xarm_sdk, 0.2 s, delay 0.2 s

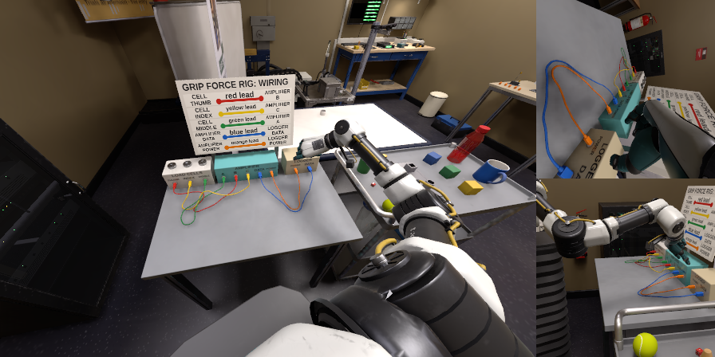R 516 -483 164, 59 -13 -80, 24 97 1, 40, tips 15 9 125, 15 84 125, 7 43 74, -10 40 66, -22 40 59. Base. Camera 67 -47 650, 61 -35 -71, -50 -87 0
arm.set_servo_cartesian([515.8, -482.6, 164.0, 179.1, 37.0, 165.8])
arm.set_gripper_position(351)
arm.move_thumb(15.5, 8.8, 124.7)
arm.move_index(15.2, 83.8, 125.4)
arm.move_middle(6.5, 43.1, 74.1)
arm.move_ring(-9.8, 40.1, 65.7)
arm.move_little(-21.7, 39.5, 59.0)
base.move(0.0, 0.0, 0.0)

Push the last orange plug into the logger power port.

arm.set_servo_cartesian([515.1, -482.8, 168.7, 179.0, 37.0, 165.8])
arm.set_gripper_position(348)
arm.move_index(15.2, 84.0, 125.5)
arm.move_middle(6.3, 43.6, 73.9)
arm.move_ring(-9.8, 40.0, 65.7)
arm.move_little(-20.9, 38.7, 59.8)
